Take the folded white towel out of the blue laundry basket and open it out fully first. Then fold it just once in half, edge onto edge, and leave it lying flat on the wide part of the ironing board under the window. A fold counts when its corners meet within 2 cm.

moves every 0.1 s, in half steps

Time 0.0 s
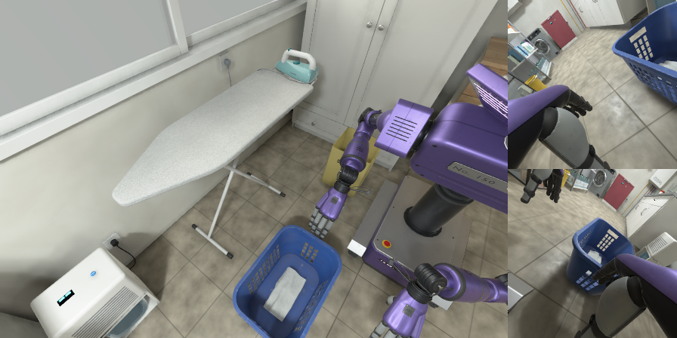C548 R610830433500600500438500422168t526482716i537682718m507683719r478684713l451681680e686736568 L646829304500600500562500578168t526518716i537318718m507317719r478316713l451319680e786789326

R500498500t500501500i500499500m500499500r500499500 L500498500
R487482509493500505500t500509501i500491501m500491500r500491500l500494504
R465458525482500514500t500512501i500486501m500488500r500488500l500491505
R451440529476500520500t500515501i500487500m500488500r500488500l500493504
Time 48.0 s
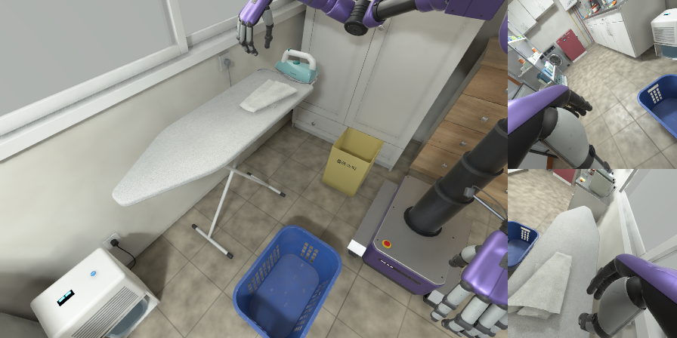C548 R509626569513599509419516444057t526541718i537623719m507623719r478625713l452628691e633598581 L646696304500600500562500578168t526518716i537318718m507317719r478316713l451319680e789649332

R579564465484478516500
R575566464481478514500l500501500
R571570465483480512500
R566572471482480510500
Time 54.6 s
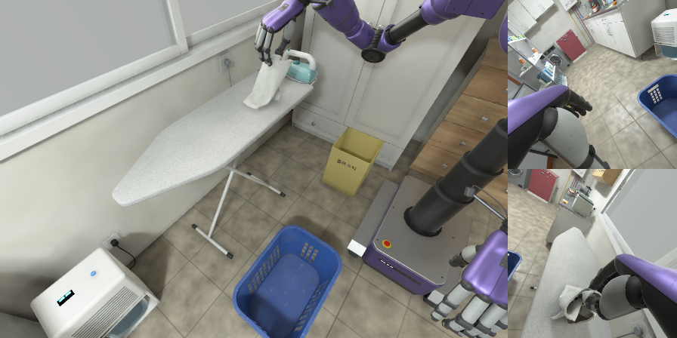C548 R524622534493600497409492459004t525587713i536617719m507617718r478616713l452619692e653623567 L646696304500600500562500578168t526519716i537318718m507317719r478316713l451319680e789649332

R481424445501530502500
R480432443500530500500
R482438443500530500500
R486446443500530500500
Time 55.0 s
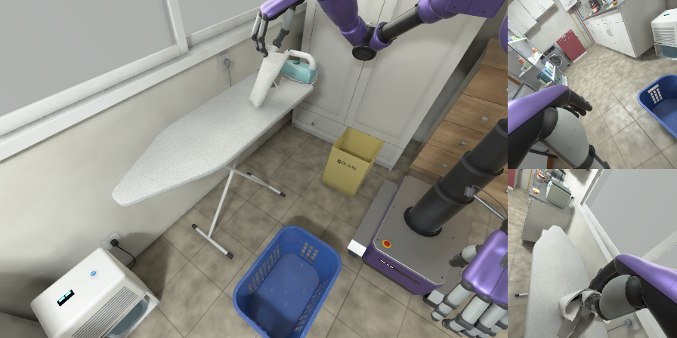C548 R519608522492600499402492483004t525587713i536617719m507617718r478616713l452619692e639619566 L646696304500600500562500578168t526518716i537318718m507317719r478316713l451319680e789649333

R488452443500530500500
R490458442498532501500
R492462442498532501500e414436506
R492464442500532500500e413402530
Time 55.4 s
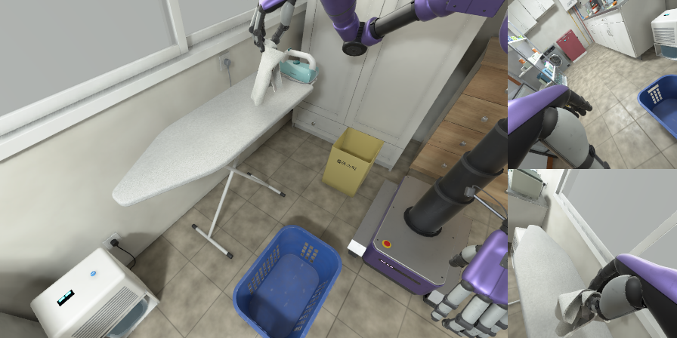C548 R517599509491600501401491510004t524587713i537616719m507617718r478616713l452619692e625612566 L646696304500600500562500578168t526518716i537318718m507317719r478316713l451319680e789649333

R494466441500530500500e406378534
R491466440499530498500e392384511
R491466444499530498500e389386493
R492470456499524498500e408382500
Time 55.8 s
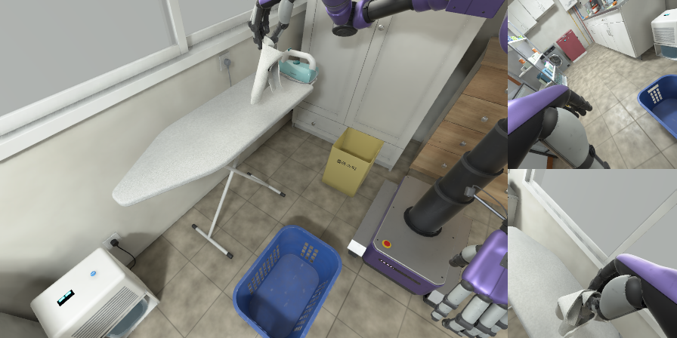C548 R515592497491600504407490535004t523587713i537616719m507617718r478616713l452619692e608591570 L646696304500600500562500578168t526518716i537318718m507317719r478316713l451319680e789649333

R497478470499516498500e433376513
R499482477497512499500e445376513
R499482477497512499500e445374505
R498486475497510499500e449384497
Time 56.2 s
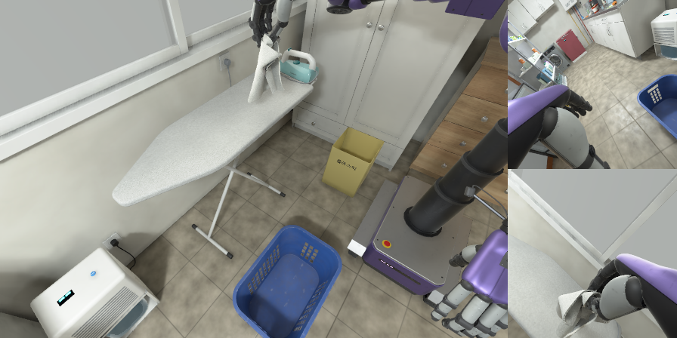C548 R514588491492600505412490547004t523587713i537616719m507618718r478616713l452619692e599569574 L646696304500600500562500578168t526518716i537318718m507317719r478316713l451319680e789649333

R498486480499508498500e450398487
R500486485499508498500e452410480
R498488488499508498500e455418478
R498488488500508500500e456422474
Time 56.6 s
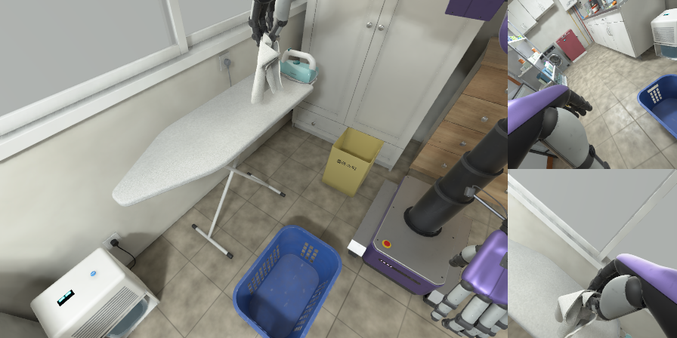C548 R513586487493600505416491553004t523587713i537616719m507618718r478616713l452619692e594555574 L646696304500600500562500578168t526519716i537318718m507317719r478316713l451319680e789649332

R500488485500508500500e458424473
R500490485500508500500e456430468
R498488486500508500500e455432464
R501496489e460448467
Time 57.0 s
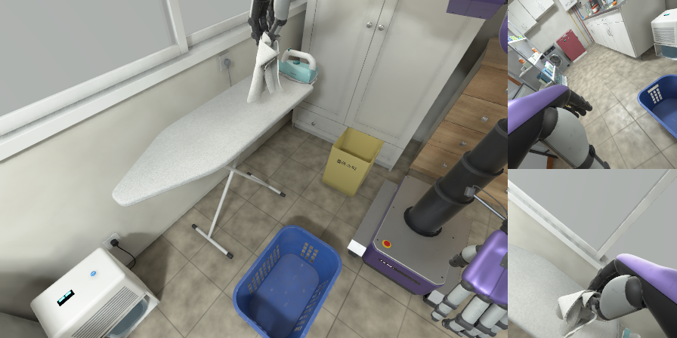C548 R513584483493600505419491559004t523587713i537616719m507618718r478616713l452619692e591544572 L646696304500600500562500578168t526519716i537318718m507317719r478316713l451319680e789650332

hold
R501496502500500500500
hold
hold
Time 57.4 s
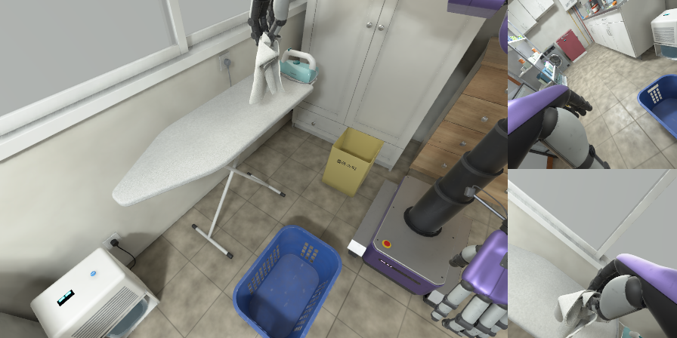C548 R512584483493600505420491559004t523587713i537616719m507618718r478616713l452619692e590541572 L646696304500600500562500578168t526519716i537318718m507317719r478316713l451319680e789650332

hold
R503496501
R503496501
R502496499
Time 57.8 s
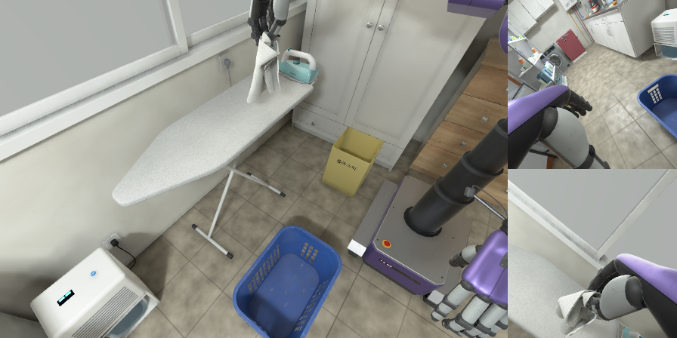C548 R512584482493600505420491559004t523587713i537616719m507618718r478616713l452619692e590541572 L646696304500600500562500578168t526518716i537318718m507317719r478316713l451319680e789650332

hold
hold
hold
hold
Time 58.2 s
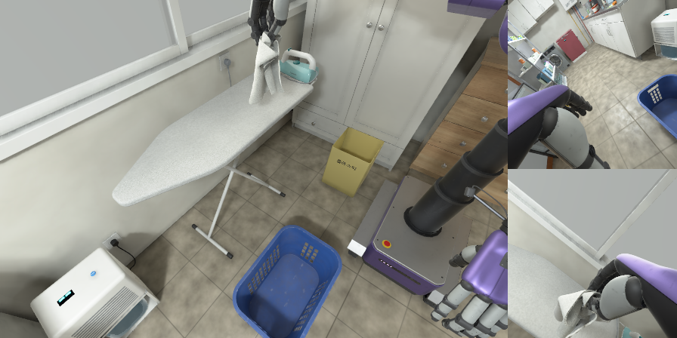C548 R512584482493600505420491559004t523587713i537616719m507618718r478616713l452619692e589541572 L646696304500600500562500578168t526518716i537318718m507317719r478316713l451319680e789650332

hold
hold
hold
hold
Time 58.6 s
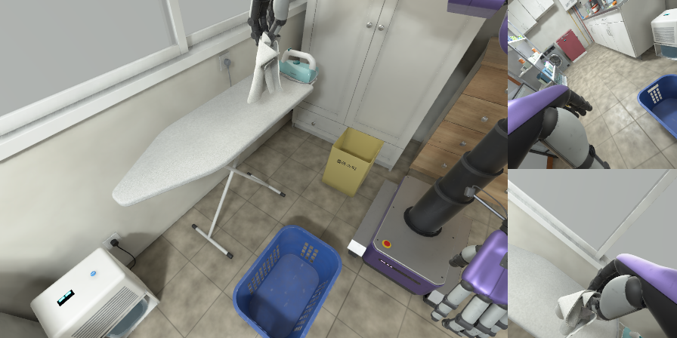C548 R512584482493600505420491559004t523587713i537616719m507618718r478616713l452619692e589541572 L646696304500600500562500578168t526518716i537318718m507317719r478316713l451319680e789650332

hold
hold
hold
hold
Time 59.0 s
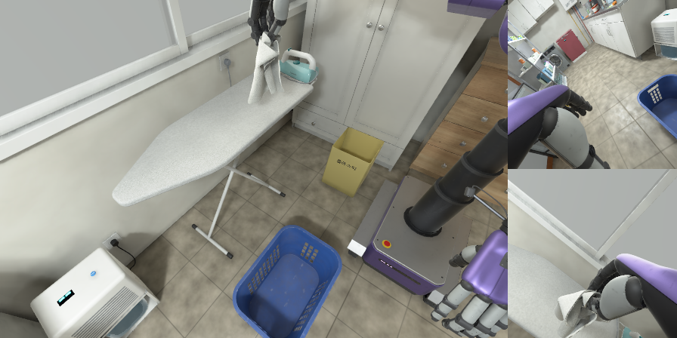C548 R512584482493600505420491559004t523587713i537616719m507618718r478616713l452619692e589541572 L646696304500600500562500578168t526518716i537318718m507317719r478316713l451319680e789650332

hold
hold
hold
hold
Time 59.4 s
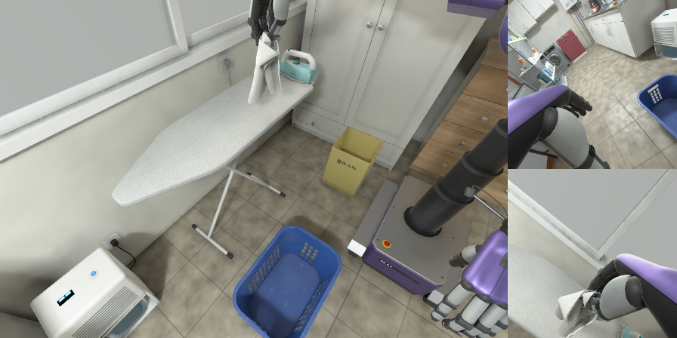C548 R512584482493600505420491559004t523587713i537616719m507618718r478616713l452619692e589541572 L646696304500600500562500578168t526518716i537318718m507317719r478316713l451319680e789650332

hold
hold
hold
hold
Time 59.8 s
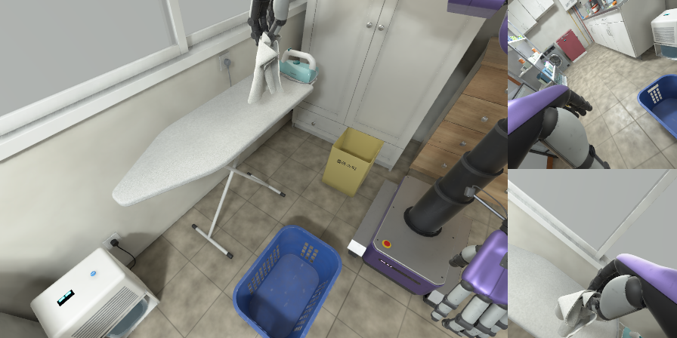C548 R512584482493600505420491559004t523587713i537616719m507618718r478616713l452619692e589541572 L646696304500600500562500578168t526518716i537318718m507317719r478316713l451319680e789650332

hold
hold
R497524497499502498500
R489550491499504498500e468498466
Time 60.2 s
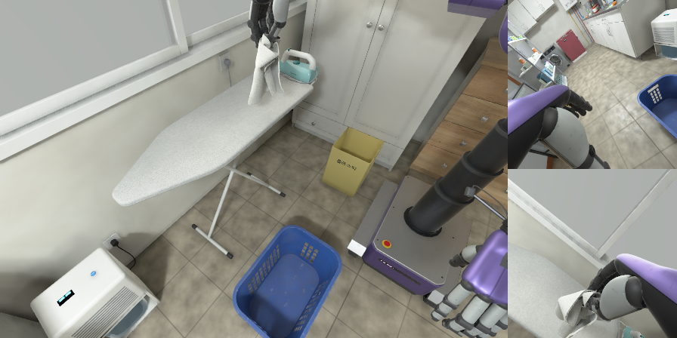C548 R512587481494600505420492560004t523587713i537616719m507618718r478616713l452619692e589541571 L646696304500600500562500578168t526519716i537318718m507317719r478316713l451319680e789650332

R483566486499504498500e465506463
R480564490497504499500e468504464
R480562496497504497500e471502469
R476556503496502499500e477502474
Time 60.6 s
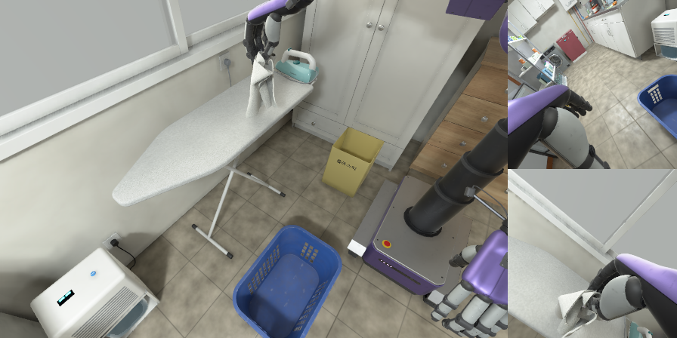C548 R507601479497600505422495562004t523587713i537616719m507618718r478616713l452619692e586546568 L646696304500600500562500578168t526519716i537318718m507317719r478316713l451319680e789649333

R471556513495502497500e484506482
R465554522493500498500e490500488 L501498502
R459550530493500498500
R457550537493500498500
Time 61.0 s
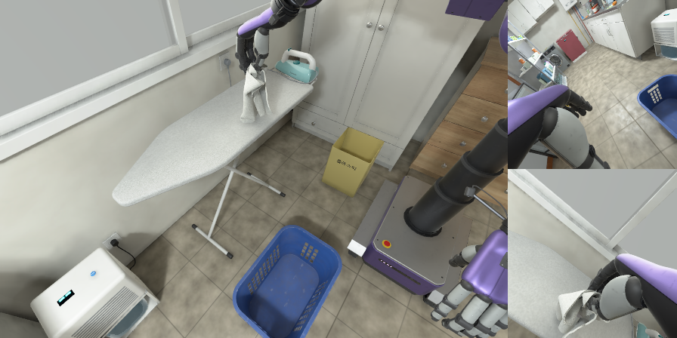C548 R499613483502600502422500562004t523587713i537616719m507618718r478616713l452619692e588549569 L646696304500600500562500578168t526519716i537318718m507317719r478316713l451319680e789649333

R454548540493502498500e493510492
R454548542494502500500e493508492
R453548542494500500500e491494492
R454546542494500500500
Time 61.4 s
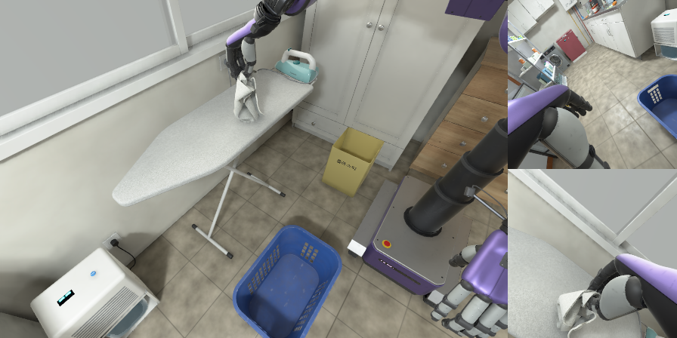C548 R489624491507600498422507562004t523587713i537616719m507618718r478616713l452619692e590554570 L646696304500600500562500578168t526518716i537318718m507317719r478316713l451319680e789649333

R453546542494502502500
R452548540494502502500
R454548542496502501500
R454546542496502501500
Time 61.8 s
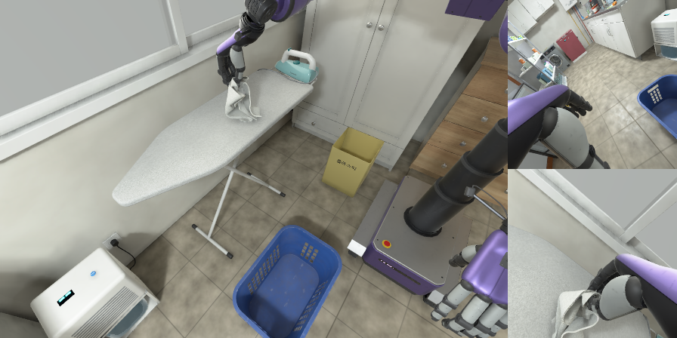C548 R479635498511599494422512562004t523587713i537615719m507617718r478616713l452619692e590554569 L646696304500600500562500578168t526518716i537318718m507317719r478316713l451319680e789649333

R456542539494502502500
R457542537494502502500e469464474
R461540535496502501500e469456474
R465536534497502503500
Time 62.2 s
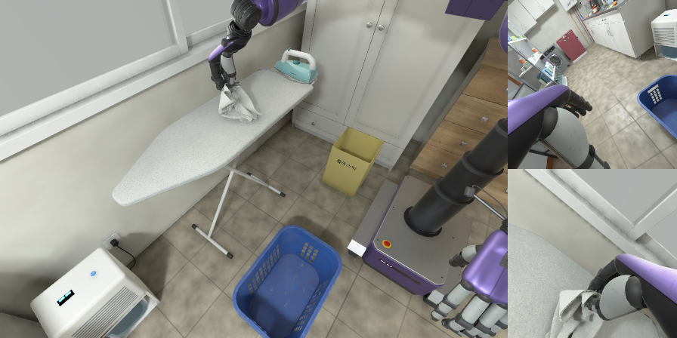C548 R470645505515598490423518561004t523587713i537615719m507617718r478616713l452619692e587552567 L646696304500600500562500578168t526518716i537318718m507317719r478316713l451319680e789649333

R468534531497502503500
R470534531499502503500e463466463
R472534530498500501500
R470530531496502501500
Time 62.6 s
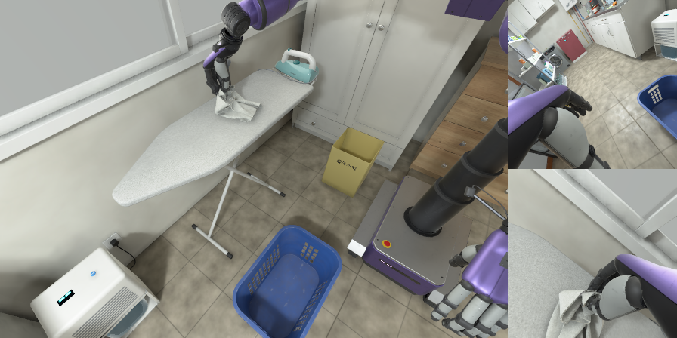C548 R463654511519597487424523560004t523586713i537615719m507617718r478616713l452619692e583549564 L646696304500600500562500578168t526518716i537318718m507317719r478316713l451319680e789650333

R472530532496502501500
R472528532499502503500
R473528534499502503500
R472524532499502503500
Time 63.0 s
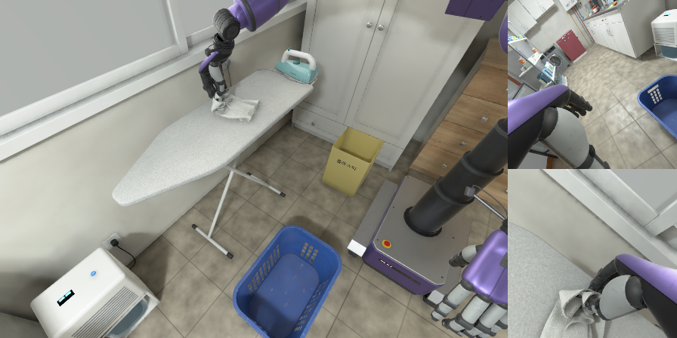C548 R457662516523596483425529559004t523586713i537615719m507617718r478616713l452619692e577540557 L646696304500600500562500578168t526518716i537318718m507317719r478316713l451319680e789649333

R482510523
hold
R503490503
hold
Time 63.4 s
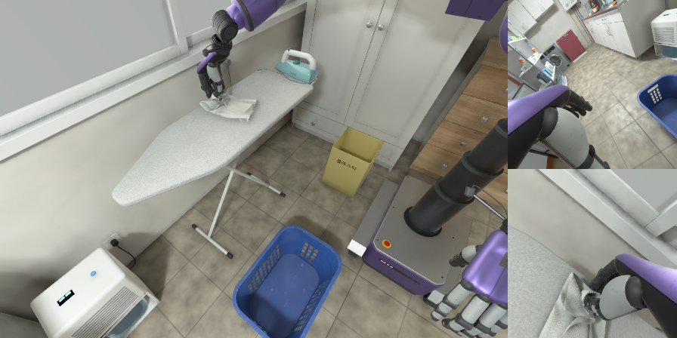C548 R454663518521596484425527560004t523586713i537615719m507617718r478616713l452619692e574537553 L646696304500600500562500578168t526519716i537318718m507317719r478316713l451319680e789649333

R505496503
hold
Rt506512494i499489497m500496499r500501500l500501500
Rt504488501i500497499m500501500r500504500l500504500
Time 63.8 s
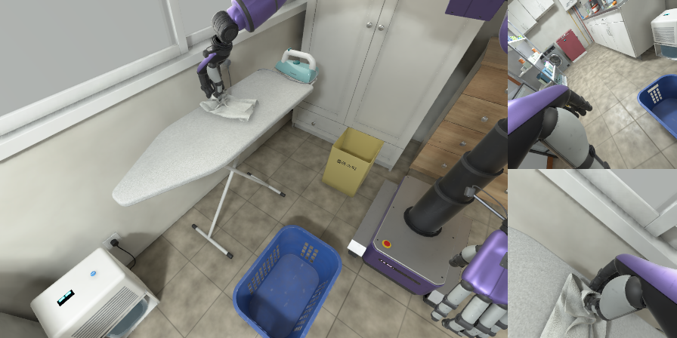C548 R454663518521597484425526560005t523585713i537615718m507617718r478616713l452619692e574537553 L646696304500600500562500578168t526518716i537318718m507317719r478316713l451319680e789649333

Rt505471503i500505500m500504501r500507500l500507500
Rt504462504i500508501m500506501r500506500l500507500
Rt501459503i500509501r500504500
Rt499468502i500504501
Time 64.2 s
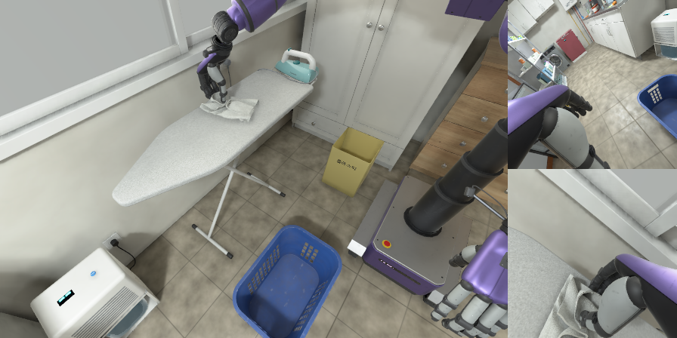C548 R454663518521597484425526560054t527542717i537623719m507623719r478623713l452627692e574537553 L646696304500600500562500578168t526518716i537318718m507317719r478316713l451319680e789649333

Rt499478500i500501500
Rt500489500i500499500
Rt500510500i500498500m500499500r500495500l500495500
Rt501526498i500493499m500496499
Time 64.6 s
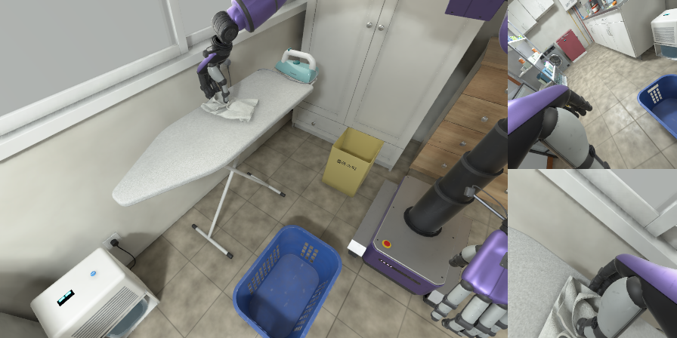C548 R454663518521597484425526560061t527535717i537622719m507622719r478621713l452624692e574537553 L646696304500600500562500578168t526518716i537318718m507317719r478316713l451319680e789649333

Rt502537494i500487497m500493498
Rt502533492i499486496m500493498
Rt501515496i500492498m500495499r500497500l500497500
Rt499498502i500499501m500498501r500495500l500495500
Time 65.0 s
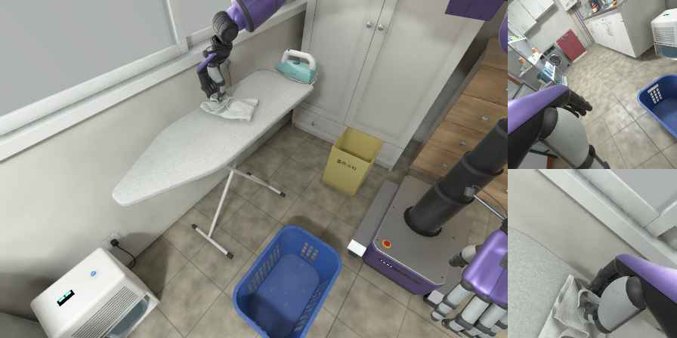C548 R454663518521597484425526560017t528569711i536608716m507615717r478617713l452621692e574537553 L646696304500600500562500578168t526518716i537318718m507317719r478316713l451319680e789649333

Rt499488504i500503502r500495500l500495499
Rt499488504i500504502r500496500l500496499
R505478509t499491503m500499501r500496500l500496500
R501450510500498500500t499493502i500502501
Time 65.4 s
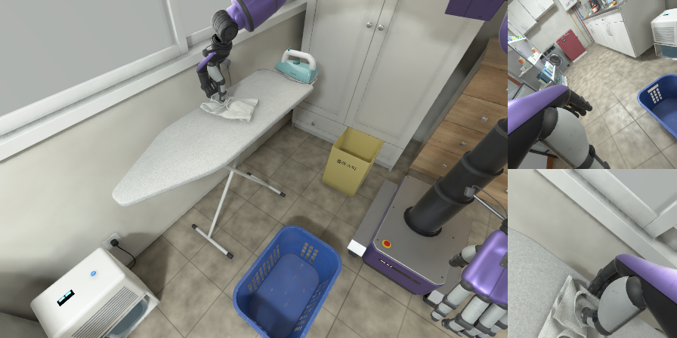C548 R453661518520597485425526561032t527555716i536612718m507614719r478611713l451615691e575537554 L646696304500600500562500578168t526518716i537318718m507317719r478316713l451319680e789649333

R500430513500494500500
R502428514499490498500t500491502i500506501m500505501r500509500l500509500
R509436514497484499500t500488501i500509500m500509500r500513500l500513500
R512442513497480499500i500508500m500508500
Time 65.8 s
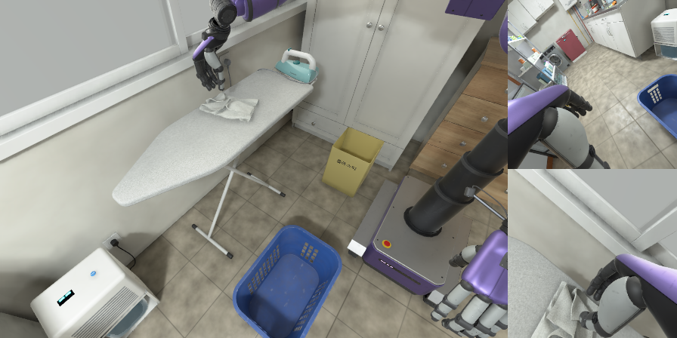C548 R452646521520597486420524555050t526544717i536620719m507620719r478621713l452624691e580546560 L646696304500600500562500578168t526518716i537318718m507317719r478316713l451319680e789649333

R519450515499474498500t500495500e501496502
R523454512499470496500
R525458511499466498500
R525460513499464498500
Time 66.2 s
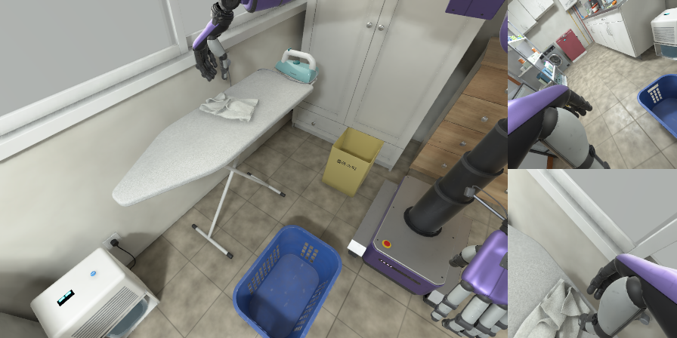C548 R455636525520598491409522536055t526541717i536622719m507623719r478623713l452627691e587556566 L646696304500600500562500578168t526518716i537318718m507317719r478316713l451319680e789649333

R526462517499464498500
R526460517499464496500
R528464516499462496500
R531468518499464498500
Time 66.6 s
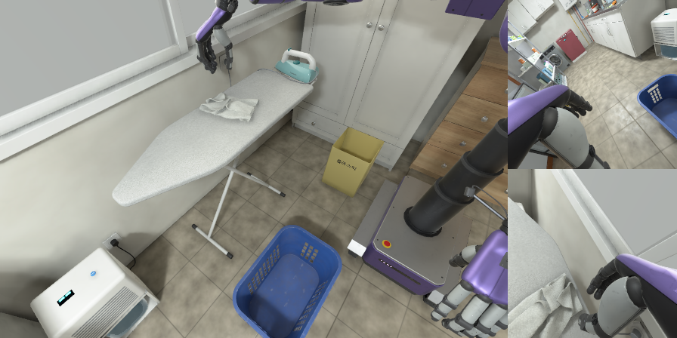C548 R460628530521598498403521511055t526541717i536622719m507623719r478623713l452627691e593563570 L646696304500600500562500578168t526518716i537318718m507317719r478316713l451319680e789649333

R534476521499464498500
R537478524499464498500
R539482525499464496500e499492503
R539488525499464496500e499490504
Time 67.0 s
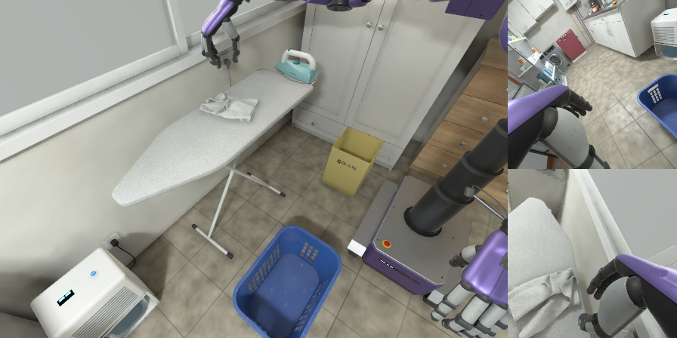C548 R467624536519598504403520485055t526541717i536622719m507623719r478623713l452627691e600570574 L646696304500600500562500578168t526518716i537318718m507317719r478316713l451319680e789649333

R540490527499466496500
R543490528499466496500
R543488528499464496500
R543488528501464496500
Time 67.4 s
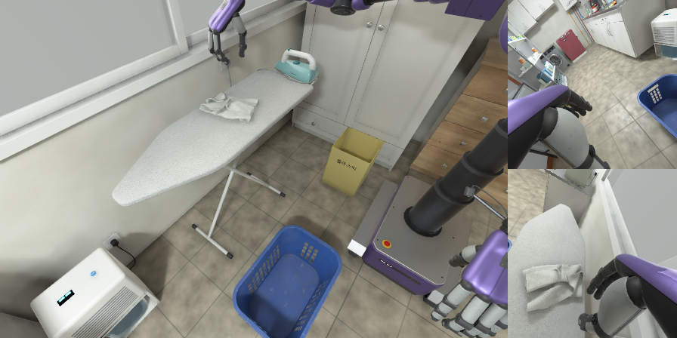C548 R476621542517598509410519460055t526541717i536622719m507623719r478623713l452627691e606574577 L646696304500600500562500578168t526518716i537318718m507317719r478316713l451319680e789649332

R533492523501474496500
R516496512499488496500
hold
hold
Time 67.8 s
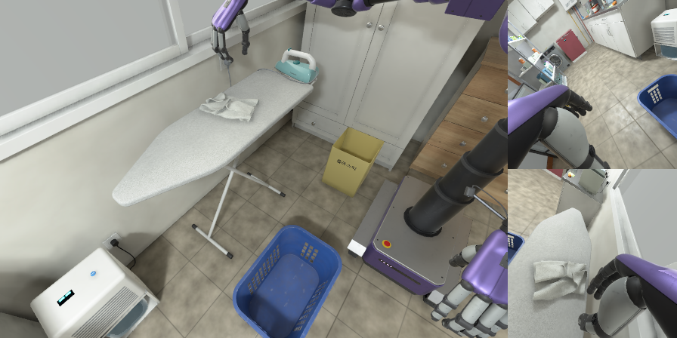C548 R479621544517598510414519452055t526541717i536622719m507623719r478623713l452627691e608575578 L646696304500600500562500578168t526518716i537318718m507317719r478316713l451319680e789649332

R502498499501500496500
hold
Rt500498500i500503501m500499500
Rt499486503i498518504m500486494r500491496l501498499
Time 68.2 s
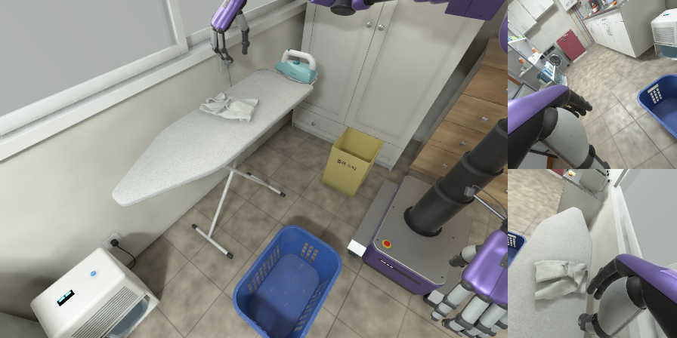C548 R479621544518598510415521452057t526540718i536624720m507622719r478623713l452627691e606574578 L646696304500600500562500578168t526518716i537318718m507317719r478316713l451319680e789649333

Rt500471504i495539504m501466463r502462474l505475492
Rt500453500i492544499m503456430r503451443l511447465
Rt501462497i492538494m504473427r504460420l511447434
Rt500470495i495522494m502491459r502486434l504472428
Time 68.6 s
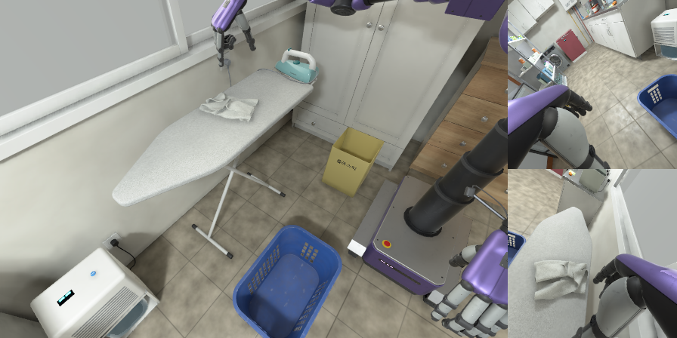C548 R479621544518598511415521452109t526492718i527677719m511576641r482568637l462567637e606574578 L646696304500600500562500578168t526518716i537318718m507317719r478316713l451319680e789649333

Ri498510497m501497486r501498470l501495454
Rm500500493r501499493l500502482
Rr500500497l501501495
Rr500500497l501501497
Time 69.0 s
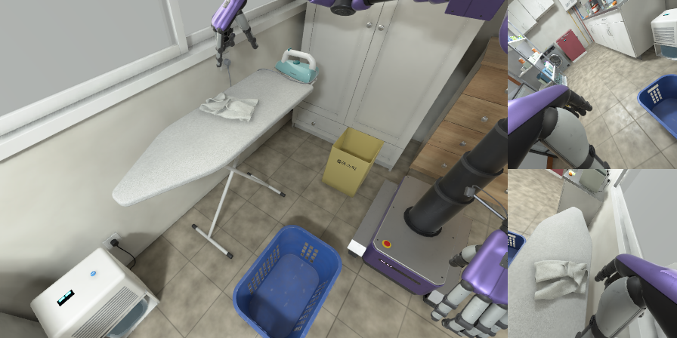C548 R479621544518598510415521452122t526481716i526682717m511576631r483569619l463568606e606574578 L646696304500600500562500578168t526518716i537318718m507317719r478316713l451319680e789649333

R511502494499502503500t501511502i500488502r500502496
R535510478496508508500t501517502i500482502
R558518465494512514500t500516501i500484501e558550517
R571522459495514516500t500511500i500488500
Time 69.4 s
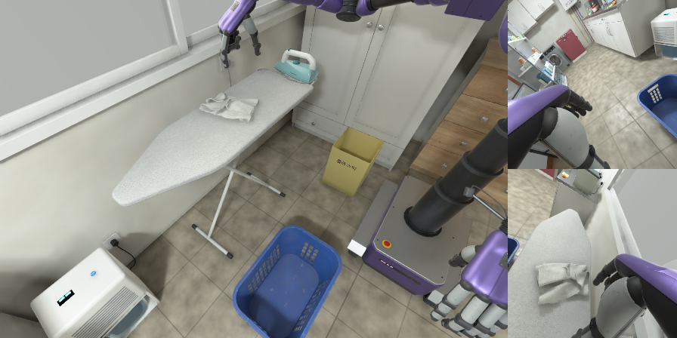C548 R486624539511599508410513458095t527499718i526663719m511576630r483570616l463569604e615581581 L646696304500600500562500578168t526518716i537318718m507317719r478316713l451319680e789649333

R572524456492514515500t500510500i500488500
R570526455489514512500t500512500i500488500
R566530456488512510500t500511500i500488500
R561530460490512509500t500510500i500488500
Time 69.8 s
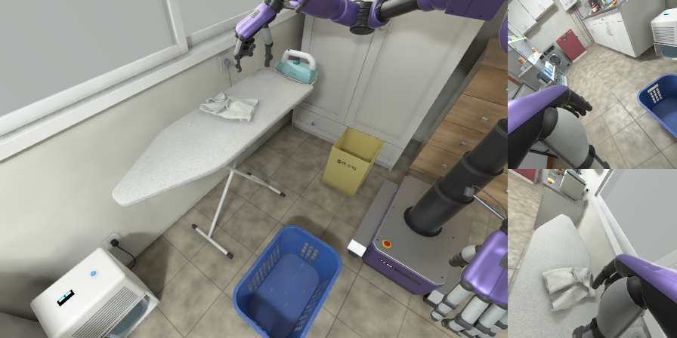C548 R499629529499600503405500469074t527512718i526648719m511576630r483570616l463569604e636597583 L646696304500600500562500578168t526518716i537318718m507317719r478316713l451319680e789649333

R557532463491512511500t500510500i500488500e551544490
R550534465492512513500t500509500i500488500
R543538470492512513500t500509500i500488500
R538540473492512513500t500510500i500488500
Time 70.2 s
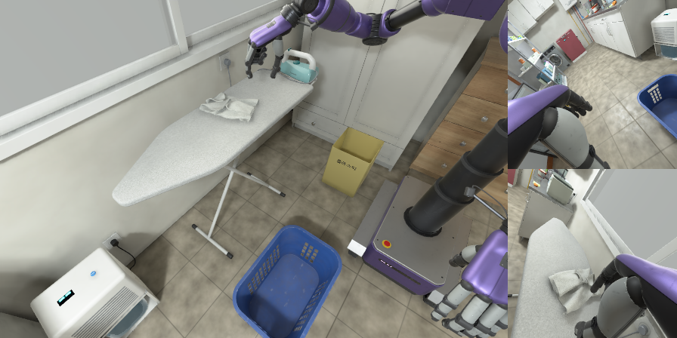C548 R508636522487599499403487480054t527524718i527632720m511576630r483570616l463569604e653609580 L646696304500600500562500578168t526518716i537318718m507317719r478316713l451319680e789649333

R534542475494512514500t500510500i500488500
R532544475494512514500t500510500i500488500
R529538478494510514500t500510500i500488500
R517522488496506508500t499511500i499495500
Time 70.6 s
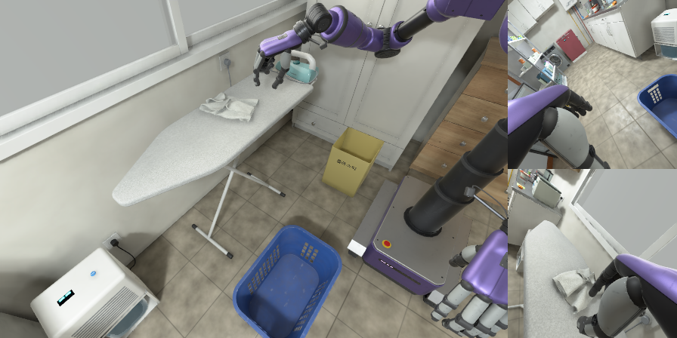C548 R513644517475597498404475489034t527536718i527618720m511576630r483570616l463569604e669622572 L646696304500600500562500578168t526518716i537318718m507317719r478316713l451319680e789649333

Rt499512500i499496500
Rt500503499i500496499
Rt501510498i501487497m500500497r500501496l500500498
Rt500502500i500499500m499500500r500500499l500499500
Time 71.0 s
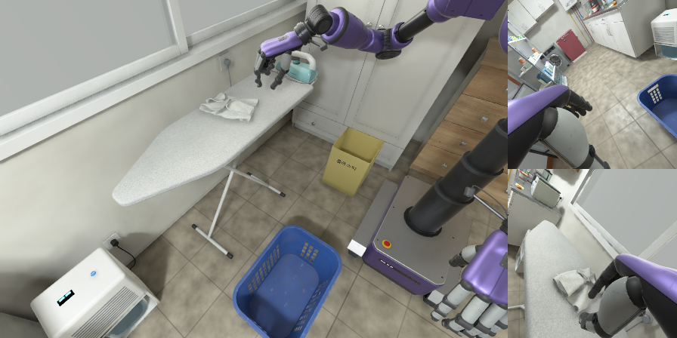C548 R513645517476597498404476489020t527547717i527609718m511576628r483570614l463569603e670623571 L646696304500600500562500578168t526518716i537318718m507317719r478316713l451319680e789649333

Rt501511498i502493498m499500498r500501498l500500498
Rt501518496i503486496m499500495r499501495l501501496
R501502502t500498501i500503501m499500501r499500501l500500501
Rt499493502i498510502
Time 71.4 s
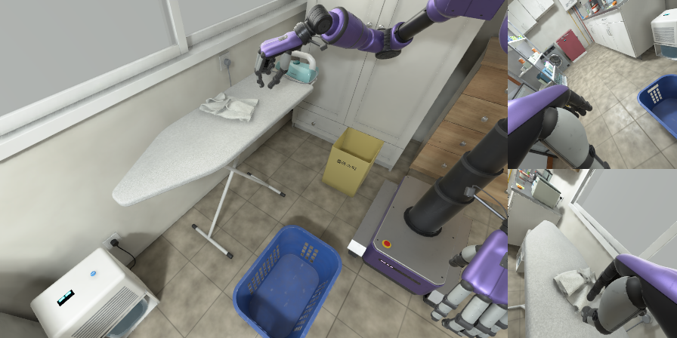C548 R513645517476597498404476489010t527555716i529607718m510576627r482570613l463569602e670623571 L646696304500600500562500578168t526518716i537318718m507317719r478316713l451319680e789649333

Ri498513503l500500503
Rm499500501l501500501
Rt500498500i500504500
R497502503501490497500t500497500m498500500
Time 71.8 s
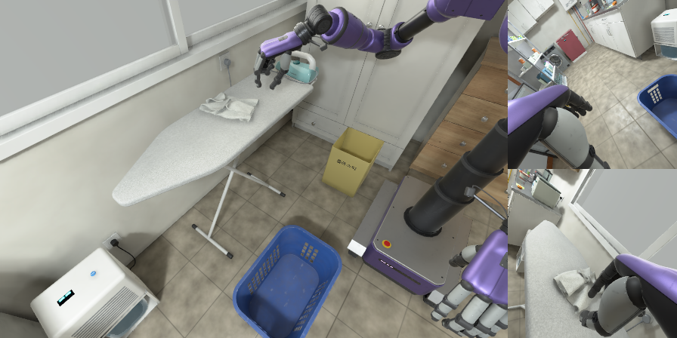C548 R513645517476597497404476489021t526548717i529615719m509576630r482570615l463568604e670623571 L646696304500600500562500578168t526518716i537318718m507317719r478316713l451319680e789649333

R489506506503476495500i501503500
R485508507503466495500
R483508507501464496500i501502501m499500500
R485506507501466496500i502502500m499500500
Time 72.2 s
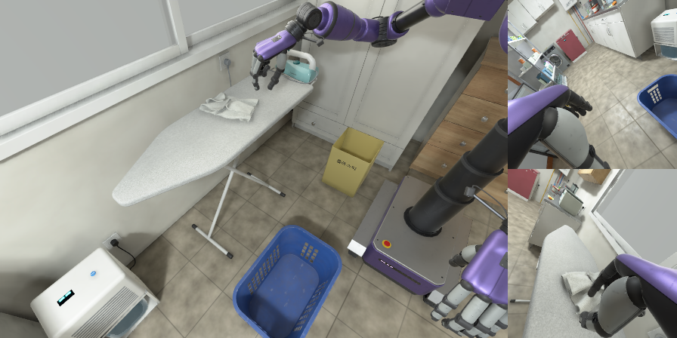C548 R510647517482598495409481464024t526546717i531617720m508577630r482570615l463568604e665612580 L646696304500600500562500578168t526519716i537318718m507317719r478316713l451319680e789649333

R485506507501468496500i500501500m498500500
R483508507501468496500
R483508507501468496500i499500500
R483508505501468496500
